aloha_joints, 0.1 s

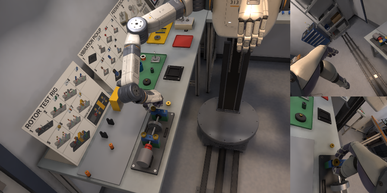R joints 86 44 -103 58 122 -101 -135, 536 -349 100, 0 0 -100, -85 53 0, 33, tips 14 23 124, 24 70 126, 6 71 125, -10 40 66, -21 39 60. L joints 107 12 -60 92 70 -115 71, 508 -7 487, 0 0 -100, -100 0 0, 96, tips 15 12 123, 21 -106 124, 4 -106 125, -13 -107 122, -28 -104 102. Torso joints 750. Base. Camera 1190 -36 948, -61 -32 -73, -30 94 -16
[1.871, 0.208, -1.049, 1.608, 1.215, -2.005, 1.231, 1.00, 0.015, 0.012, 0.123, 0.021, -0.106, 0.124, 0.004, -0.106, 0.125, -0.013, -0.107, 0.122, -0.028, -0.104, 0.102, 1.496, 0.762, -1.801, 1.009, 2.135, -1.769, -2.364, 0.34, 0.014, 0.023, 0.124, 0.024, 0.070, 0.126, 0.006, 0.071, 0.125, -0.010, 0.040, 0.066, -0.021, 0.039, 0.060, 0.750, 0.000, 0.000, 0.000]

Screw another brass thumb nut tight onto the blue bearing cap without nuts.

[1.871, 0.209, -1.048, 1.608, 1.215, -2.005, 1.230, 1.00, 0.015, 0.012, 0.123, 0.021, -0.106, 0.124, 0.004, -0.106, 0.125, -0.013, -0.107, 0.122, -0.028, -0.104, 0.102, 1.497, 0.762, -1.802, 1.012, 2.133, -1.767, -2.358, 0.33, 0.015, 0.022, 0.124, 0.023, 0.068, 0.125, 0.006, 0.070, 0.125, -0.010, 0.040, 0.066, -0.021, 0.039, 0.060, 0.750, 0.000, 0.000, 0.000]
